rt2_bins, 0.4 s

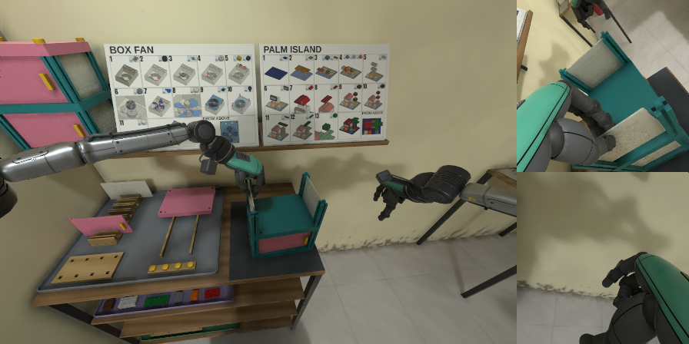R 439 -436 992, 3 6 -100, 92 -39 0, 44, tips 15 6 125, 15 87 125, 6 43 75, -10 40 66, -21 39 60. L 478 -29 1062, 2 -3 -100, -6 100 -3, 0, tips 15 -39 125, 24 -53 126, 7 -54 126, -11 -43 56, -22 -42 51. Base. Head -6 36. Camera 101 -9 1427, 79 -9 -61, -11 -99 0

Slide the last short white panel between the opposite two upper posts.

0 128 128 128 128 128 128 138 128 128 128 128 128 128 128 128 128 128 128 128 128 128 128 128 128 120 128 128 128 255 128 128 128 128 128 128 128 128 127 128 128 128 128 128 128 128 128 128 128 128
